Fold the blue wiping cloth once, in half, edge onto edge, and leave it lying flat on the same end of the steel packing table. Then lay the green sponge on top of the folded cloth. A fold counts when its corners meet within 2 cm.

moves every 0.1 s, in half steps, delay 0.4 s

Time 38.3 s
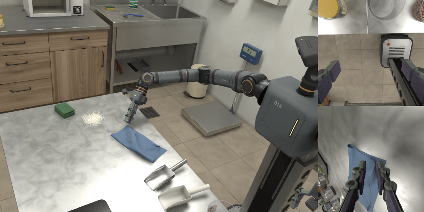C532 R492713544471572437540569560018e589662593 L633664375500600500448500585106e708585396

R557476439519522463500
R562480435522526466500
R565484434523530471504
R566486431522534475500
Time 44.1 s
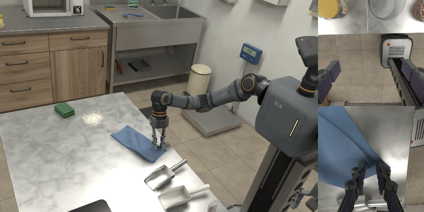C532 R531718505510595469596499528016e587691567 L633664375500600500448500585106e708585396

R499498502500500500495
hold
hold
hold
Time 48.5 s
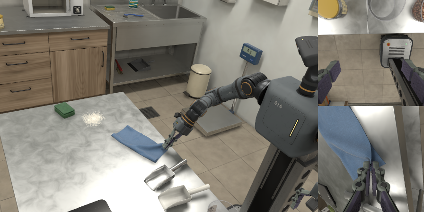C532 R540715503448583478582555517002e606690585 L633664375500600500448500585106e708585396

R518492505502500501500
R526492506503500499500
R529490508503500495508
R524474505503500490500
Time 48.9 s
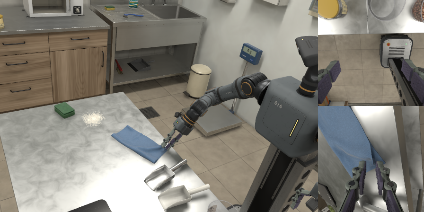C532 R540714503449583478582555517018e605689585 L633664374500600500448500585106e708585396

R513452505505500487522
R500432500505500489500
R491424500
R491440500
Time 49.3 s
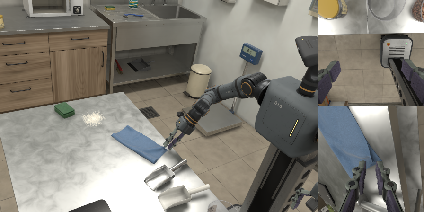C532 R543714504449583479582555518018e605687587 L633664375500600500448500585106e708585396

R495462502
hold
hold
hold
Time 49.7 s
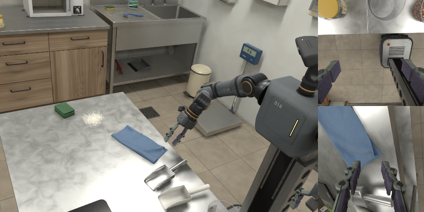C532 R544705504454587481585549519040e597682587 L633664375500600500448500585106e708585396

hold
R470500523506494496497
R442498544513486493494
R420496560517476488500
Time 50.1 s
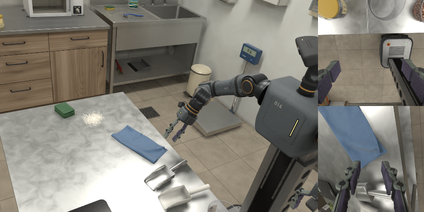C532 R543701504454587481585549519040e594680586 L633664375500600500448500585106e708585396

R417494563519468485500
R418492560515460483497
R421492559513456484494
R424494558513456484500
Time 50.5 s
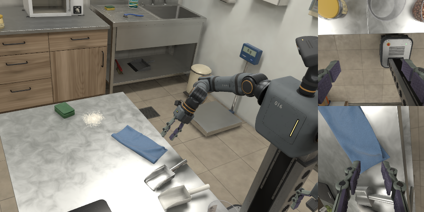C532 R538701507457589483585546525038e592673589 L633664374500600500448500585106e708585396

R427498555514458485500
R431506552517460484497
R431512552520458483496
R431518552521458481500
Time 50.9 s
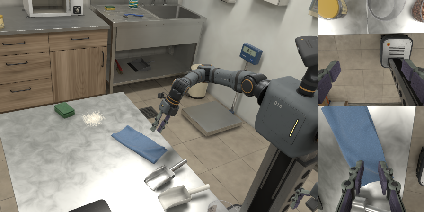C532 R525701516468593484582536546028e588660593 L633664375500600500448500585106e708585396

R429520552521456481500
R429522552522456484500
R429522552522456487500
R429524552524458488500
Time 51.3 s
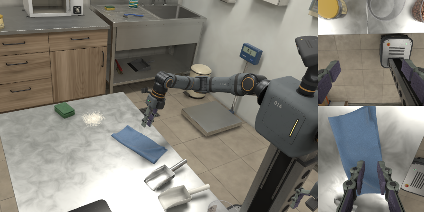C532 R515701524479597485574526563024e584672584 L632664375500600500448500585106e708585396

R432528551524458488500
R447540538520466488500
R467552526514476489500
R485546512
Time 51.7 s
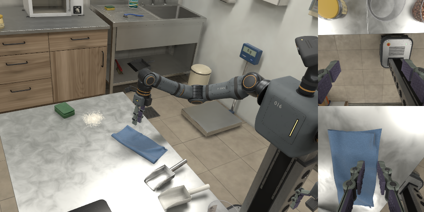C532 R501705533492599492556511582024e577679568 L632664375500600500448500585106e708585396

R495530506506494496500
hold
R502502501
hold
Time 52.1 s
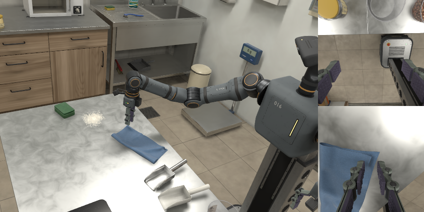C532 R493710539499600500542501591024e570677555 L632664375500600500448500585106e708585396

hold
hold
R501502498
R502506496
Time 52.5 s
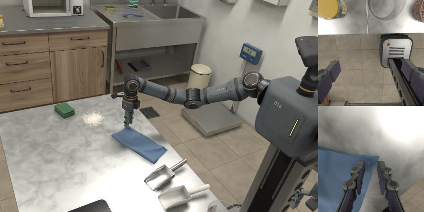C532 R492714539501600502539498592024e569677552 L633664375500600500448500585106e708585396

R500510496
R502512496
R501512498
R503512499
R502512501
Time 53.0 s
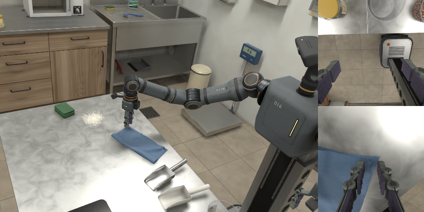C532 R492715539501600502540497592024e569677552 L633664375500600500448500585106e708585396

R502512501
R502510501
R503508499
R502498501
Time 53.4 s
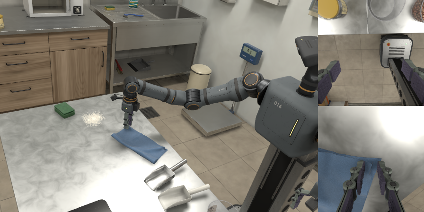C532 R492717539501600502540497592024e569678552 L632664375500600500448500585106e708585396

hold
R502498501
hold
hold
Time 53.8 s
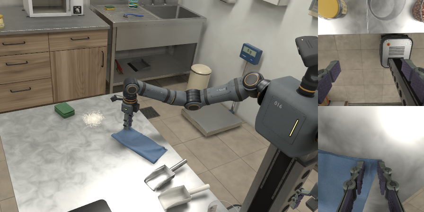C532 R492718539501600502540498592024e570678552 L633664375500600500448500585106e708585396

hold
R502498496500500500492
R501498494500500500485
R498498490
R498500490500500500476
R496500489
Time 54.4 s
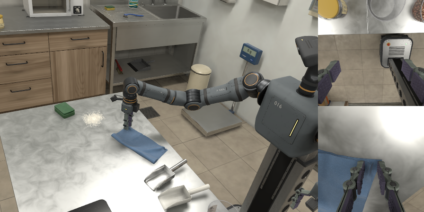C532 R492718539501600502540498592024e570678552 L633664375500600500448500585106e708585396

R498500490
hold
hold
hold
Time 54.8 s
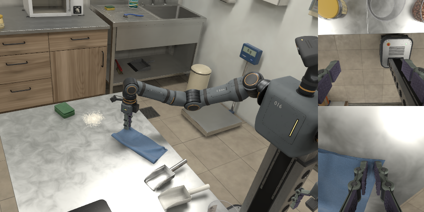C532 R491718537501600502540498592006e569678550 L633664375500600500448500585106e708585396

hold
hold
hold
R503498499
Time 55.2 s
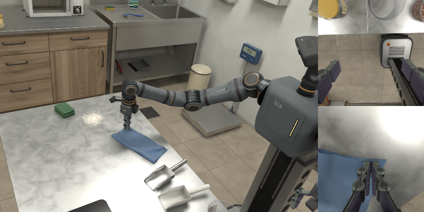C532 R491718536501600502540497592002e569678549 L633664375500600500448500585106e708585396

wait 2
R504484500487500504500
R505468498474498507500
R506454501461498510500
R507446504457496510500
R507448508454496511500
R506454514454496511500
R507470521454496511500
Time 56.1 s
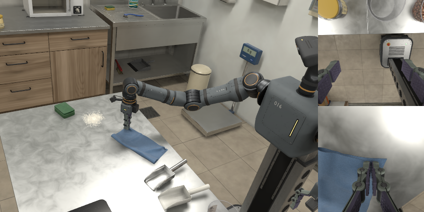C532 R491717536500600498540502592002e570678551 L632664374500600500448500585106e708585396

R507484526454496511500
R506502528456496511500
R504514527459496511500
R503522524461498511500
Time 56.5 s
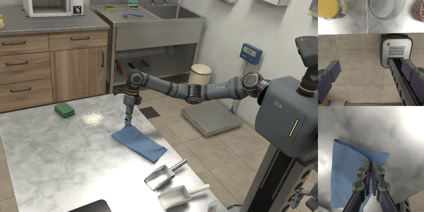C532 R492710536495598479537522590002e572676564 L633664375500600500448500585106e708585396

R503526520461498510500
R504528513461498511500
R502526510461498511500
R502520505470498510500
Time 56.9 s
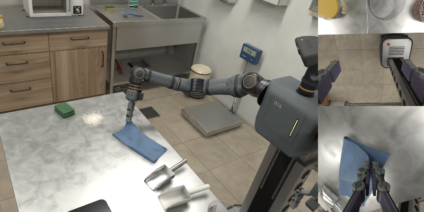C532 R492709540491588454533546582002e577672575 L633664375500600500448500585106e708585396

R502510505482500504500
hold
hold
hold
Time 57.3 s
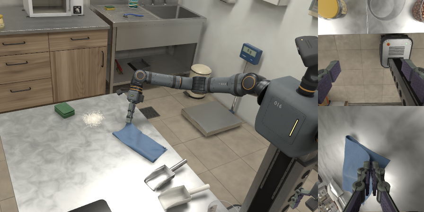C532 R493714542488576437529564571002e581672580 L632664375500600500448500585106e708585396

R503496499
hold
R503496504
R503496508499500502516
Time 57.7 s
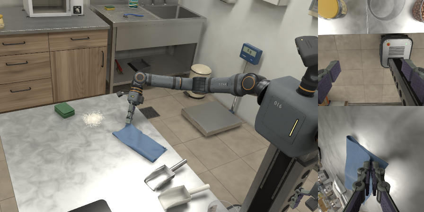C532 R492715543486571431528570566002e582672581 L632664375500600500448500585106e708585396

R503494508
R502490505
R502486501500500500500
R504486502
R507488508
R512490517
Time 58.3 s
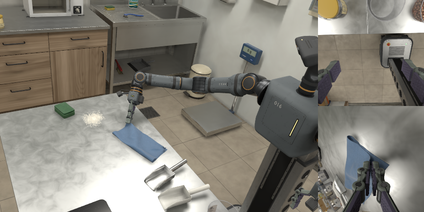C532 R492715544486571431528570566003e582672581 L632664375500600500448500585106e708585396

R514492525
R513488527500500500510
R512468522504500500500
R507446508508500497525
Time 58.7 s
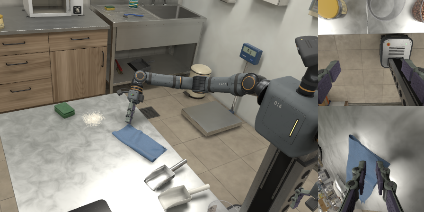C532 R492714544486571431528570566018e582671582 L632664375500600500448500585106e708585396

R501426489520500497500
R495420475528502494500
R495436475525502495500
hold
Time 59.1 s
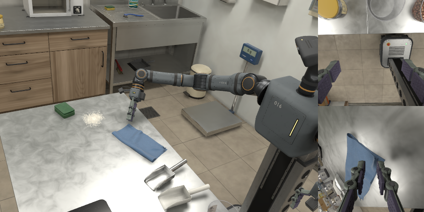C532 R494712548486571431528570566026e583669585 L632664375500600500448500585106e708585396

hold
R503494499503500499500
hold
hold
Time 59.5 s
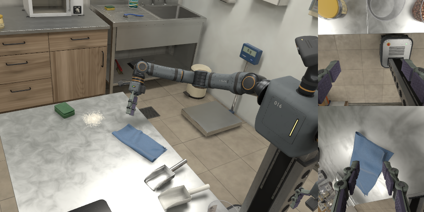C532 R493701546488579440530561574043e581666584 L633664375500600500448500585106e708585396

hold
R494486463501492512500
R486476426502482523500
R483470393503476535500
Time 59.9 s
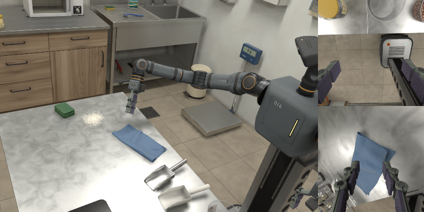C532 R493700545488581443531558575043e580666583 L632664375500600500448500585106e708585396

R487470379505472538500
R493472376504472540500
R499474374504472540500
R507478376504472540500
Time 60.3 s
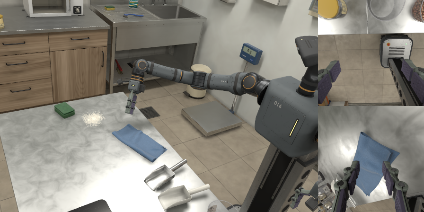C532 R492698541487581442526559577043e579667582 L633663375500600500448500585106e708585396

R511480376504472540500
R520484376504474540500
R526486377503474542500
R537488378503474542500
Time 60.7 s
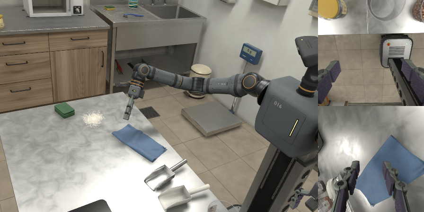C532 R490695523479579442502560580043e578672576 L632664375500600500448500585106e708585396

R545490379501474543500
R558492381501476543500
R568496384499476542500
R579500388499478542500
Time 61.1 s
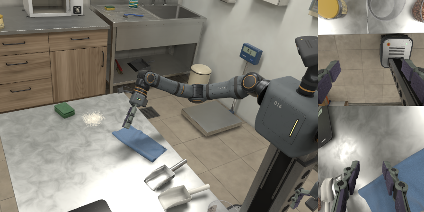C532 R492692503471575440478555580043e578680568 L632664375500600500448500585106e708585396

R591504396497480541500
R602510408495482540500
R612514420494484538500
R620520440494488535500
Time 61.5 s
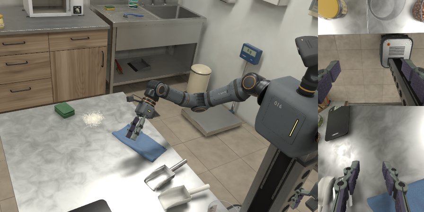C532 R500692485463568437455546576043e581689561 L633664375500600500448500585106e708585396

R626526458494494530500
R632532484496500525500
R631536506497504519500
R626542530500508513500
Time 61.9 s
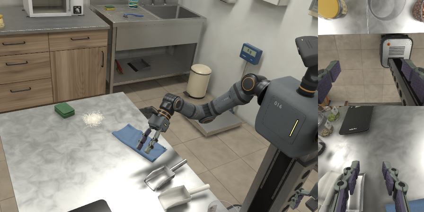C532 R512693471456559433440537571043e593701555 L633664374500600500448500585106e708585396

R615546543503510508500
R581538539505508503500
hold
R517510511
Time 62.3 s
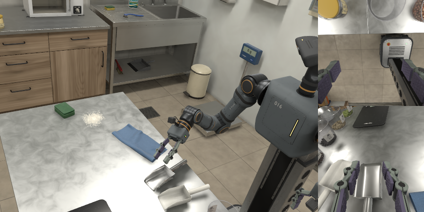C532 R532697464449550430433528569043e615711552 L633664374500600500448500585106e708585396

hold
hold
hold
hold
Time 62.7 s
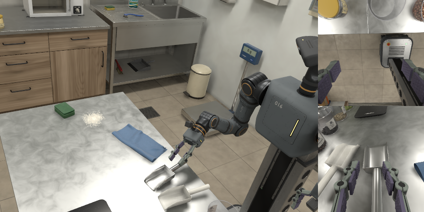C532 R549704470443548433435524572043e638712553 L633664374500600500448500585106e708585396

hold
R501498503
hold
hold
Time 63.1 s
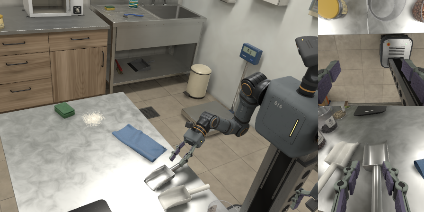C532 R549704470443549434435524572043e639712553 L633664374500600500448500585106e708585396

hold
R512516515499500502494
R524534528
R532546534497502501500
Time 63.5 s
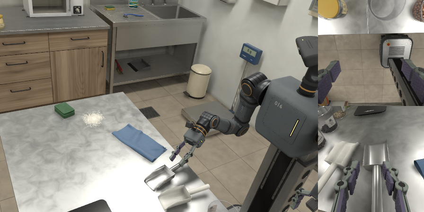C532 R549704470444549434435524572043e638712554 L633664374500600500448500585106e708585396

R534546535
R529542531
R524538523500500500500
R517526515
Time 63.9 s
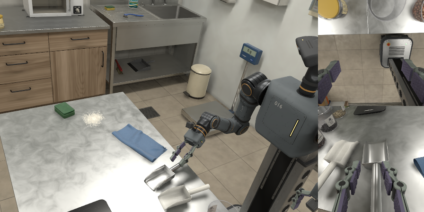C532 R550706472443549434435524572037e640711558 L633664374500600500448500585106e708585396

R509514509
hold
R503500504500500500470
hold
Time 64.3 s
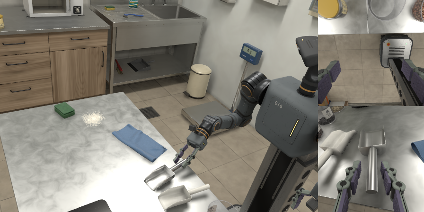C532 R555713476443548433436524573037e645706568 L633664374500600500448500585106e708585396

hold
hold
hold
hold
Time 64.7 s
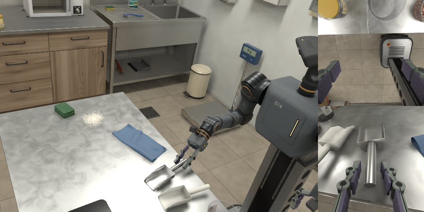C532 R556715477443548433436524573037e646705570 L633664374500600500448500585106e708585396

hold
hold
R490482493
R479464483
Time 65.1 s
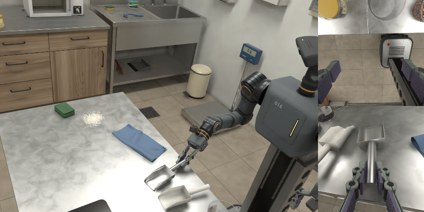C532 R556715477443548433436524573017e646705570 L633664374500600500448500585106e708585396

R467442472
R455432466
R436426468499504502500
R412428474501510503500
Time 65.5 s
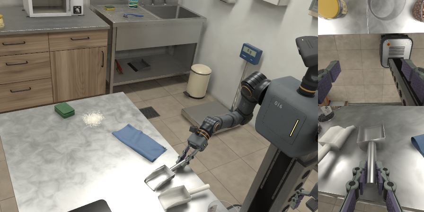C532 R556715477443548433436524573016e646705570 L633664374500600500448500585106e708585396

R390432487503516504500
R374438501504522506500
R367450524504526504500
R367462547503528504500
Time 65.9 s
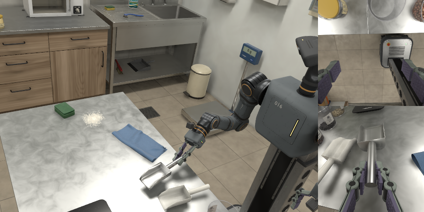C532 R549706472443548434436524573016e637710560 L633664374500600500448500585106e708585396

R371476569503528504500
R374484584503528504500
R377490593503528504500
R378492595504530502500
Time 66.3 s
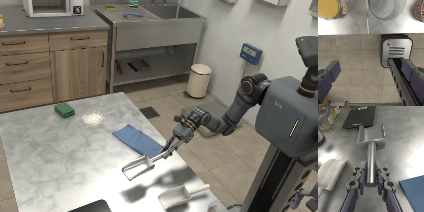C532 R531697471436549440443522579016e618712552 L633664374500600500448500585106e708585396

R378494595504530502500
R382494597504528502500
R389496605504526502500
R398498614504524502500
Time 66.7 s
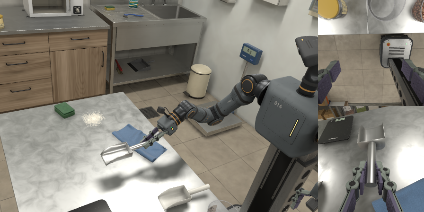C532 R511694481428549451454520587016e602703562 L633664374500600500448500585106e708585396

R406500623504522502500
R414500627506522501500
R416502630506522501500
R417502628506520501500
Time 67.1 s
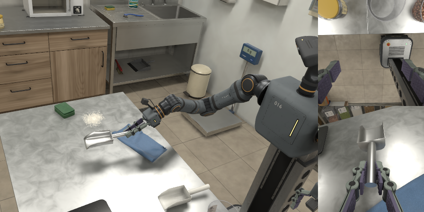C532 R492693495422550462467518593016e593695568 L632664374500600500448500585106e708585396

R417502628506520501500
R421502621504518502500
R443502590504514502500
R468500554
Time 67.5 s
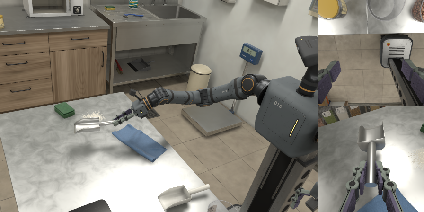C532 R478694514419551473478516596016e588686575 L633664375500600500448500585106e708585396

R490498524
hold
hold
hold
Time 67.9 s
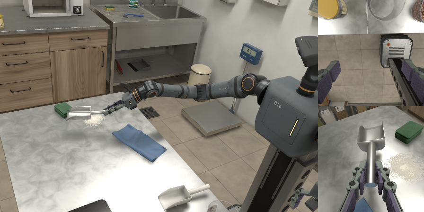C532 R465695532417552481487514598016e585680577 L632664375500600500448500585106e708585396

hold
hold
hold
R504496497
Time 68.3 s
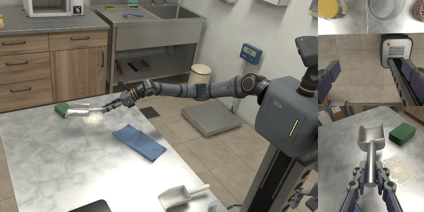C532 R463695535416552483489513598016e584680577 L632664375500600500448500585106e708585396

hold
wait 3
R485498539502504501500
R465498579503508499500
R448498612503510499500
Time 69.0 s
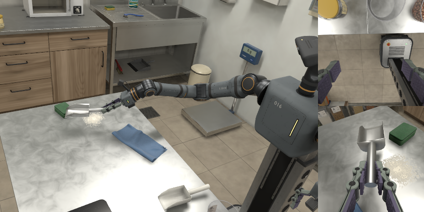C532 R463695534416552483489513598016e584680577 L632664375500600500448500585106e708585396

R443498626503512499500
R444498629504512500500
R447500628504512500500
R453504624504512500500
R459510621504510500500
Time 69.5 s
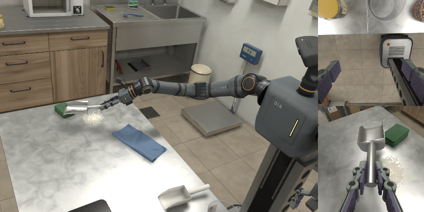C532 R459695543416553486491512599016e583678577 L633664375500600500448500585106e708585396

R466518611504508500500
R473528598504508502500
R482542567
R491554536502504501500
